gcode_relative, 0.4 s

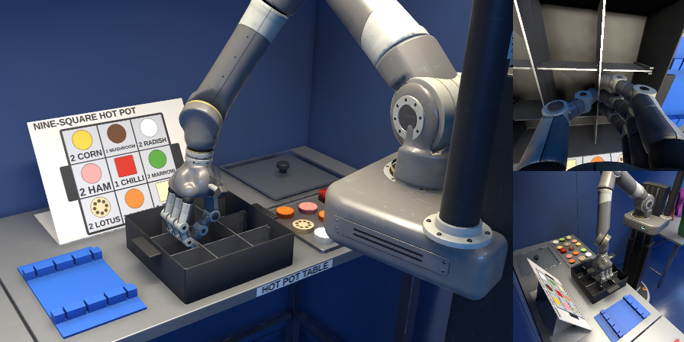R 564 72 69, 3 12 -99, 20 97 13, 0, tips 0 -11 175, 30 9 178, 0 9 177, -30 9 178. Base. Camera -329 878 725, 61 -70 -38, -75 -67 3

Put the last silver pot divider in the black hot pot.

G91 G1 X0.9 Y0.4 Z-0.7 A0.0 B0.0 C0.0 S2.2
M100 (thumb) 0.0 -22.6 9.4
M100 (index) 0.0 14.4 5.3
M100 (middle) 0.0 11.8 3.7
M100 (ring) 0.0 15.6 6.0
